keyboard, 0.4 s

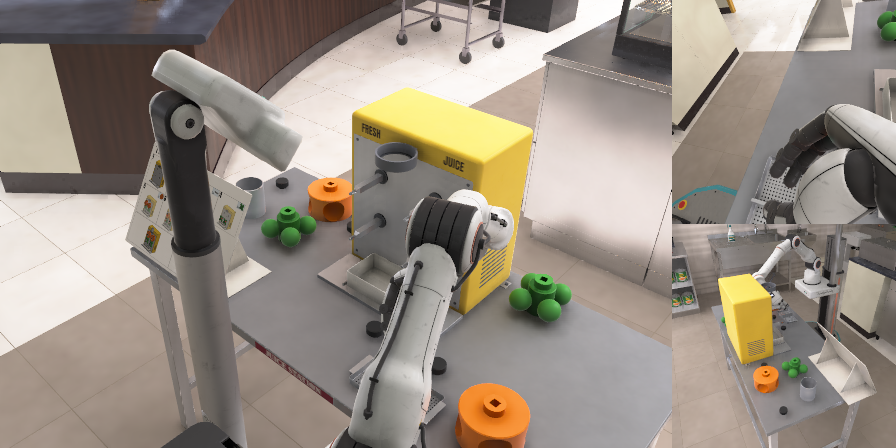R 129 996 1057, -25 72 -65, -72 31 62, 27, tips 21 42 176, 34 90 178, 8 90 178, -14 57 94, -31 56 84. Base. Camera 1135, -1 56 83, 100 1 0

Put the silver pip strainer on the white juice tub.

> d14 f38 i8 e3 j14
